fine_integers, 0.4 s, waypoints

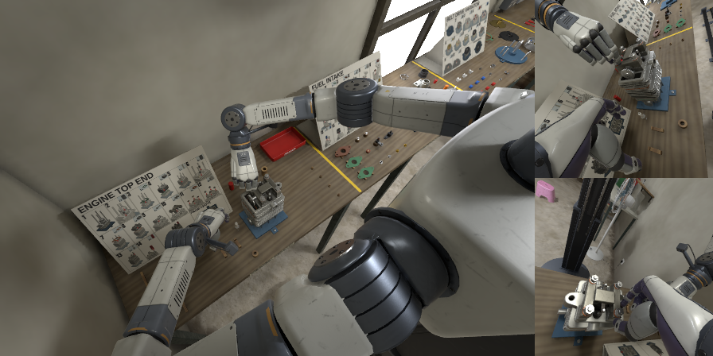R 479 134 227, 0 0 -100, -91 40 0, 13, tips 15 27 124, 15 66 125, 7 44 74, -10 40 66, -21 39 59. L 417 297 169, 0 0 -100, -67 74 0, 81, tips 15 2 124, 24 -95 125, 6 -95 125, -10 -40 66, -22 -39 59. Base. Camera 88 344 950, 44 -31 -84, -58 -82 0
47894,13361,22739,17137,-26313,-13,1305,1532,2704,12430,1497,6629,12528,655,4389,7395,-971,4031,6607,-2145,3895,5935,41729,29674,16946,-11279,29294,61,8145,1498,160,12438,2352,-9483,12545,610,-9487,12535,-1031,-4028,6590,-2156,-3922,5934,0,0,0

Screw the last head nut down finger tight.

47901,13358,22745,17135,-26321,2,288,1503,3420,12432,1547,5855,12534,650,4391,7406,-975,4040,6607,-2070,3900,5969,41721,29669,16943,-11280,29294,60,8155,1514,192,12467,2351,-9488,12542,607,-9471,12534,-1039,-4031,6535,-2069,-3862,5955,-1,-4,-1
